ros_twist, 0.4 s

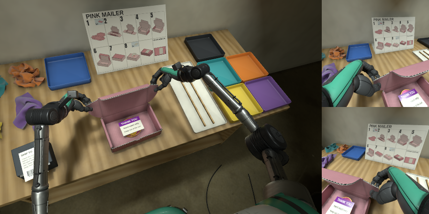R 659 -143 964, -11 58 -81, 99 8 -9, 10, tips 15 34 124, 24 60 125, 6 58 125, -10 40 66, -22 39 59. L 636 142 964, -2 -59 -81, -99 -8 7, 9, tips 16 -35 124, 24 -59 125, 6 -60 125, -10 -40 66, -21 -39 60. Base. Camera 185 103 1654, 45 -29 -84, -35 -93 13

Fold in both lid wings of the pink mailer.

right_twist: {linear: {x: 0.000, y: 0.000, z: 0.000}, angular: {x: 0.00, y: 0.00, z: 0.00}}
right_gripper: {position: 0.000}
right_thumb: {thumb_x: 0.000, thumb_y: 0.011, thumb_z: 0.000}
right_index: {index_x: 0.000, index_y: -0.012, index_z: 0.000}
right_middle: {middle_x: 0.000, middle_y: -0.009, middle_z: -0.001}
right_ring: {ring_x: 0.000, ring_y: 0.000, ring_z: 0.000}
right_little: {little_x: 0.000, little_y: 0.000, little_z: 0.000}
left_twist: {linear: {x: 0.000, y: 0.000, z: 0.000}, angular: {x: 0.00, y: 0.00, z: 0.00}}
left_gripper: {position: 0.000}
left_thumb: {thumb_x: 0.000, thumb_y: -0.010, thumb_z: 0.000}
left_index: {index_x: 0.000, index_y: 0.015, index_z: 0.000}
left_middle: {middle_x: 0.000, middle_y: 0.013, middle_z: 0.000}
left_ring: {ring_x: 0.000, ring_y: 0.000, ring_z: 0.000}
left_little: {little_x: 0.000, little_y: 0.000, little_z: 0.000}
cmd_vel: {linear: {x: 0.000, y: 0.000}, angular: {z: 0.000}}
